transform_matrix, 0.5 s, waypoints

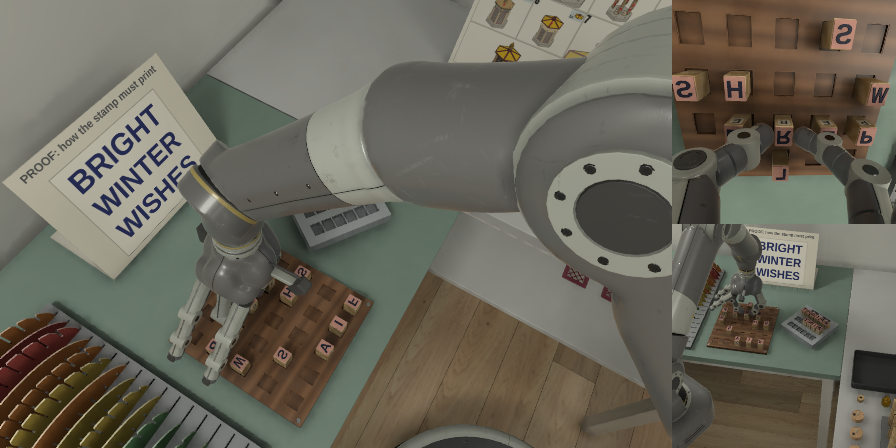R 594 215 36, -3 6 -100, -48 88 7, 18, tips 0 -22 176, 30 125 157, 0 19 178, -30 125 157. Camera 310 263 749, 40 -28 -87, -51 -86 5
matrix: -0.879 -0.476 -0.033 0.594 -0.477 0.877 0.062 0.215 -0.001 0.070 -0.998 0.036; gripper: 0.018; thumb: 0.000 -0.022 0.176; index: 0.030 0.125 0.157; middle: 0.000 0.019 0.178; ring: -0.030 0.125 0.157

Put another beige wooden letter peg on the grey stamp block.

matrix: -0.878 -0.477 -0.032 0.594 -0.478 0.876 0.061 0.215 -0.001 0.069 -0.998 0.043; gripper: 0.000; thumb: 0.000 -0.003 0.169; index: 0.030 0.111 0.168; middle: 0.000 -0.008 0.166; ring: -0.030 0.111 0.167
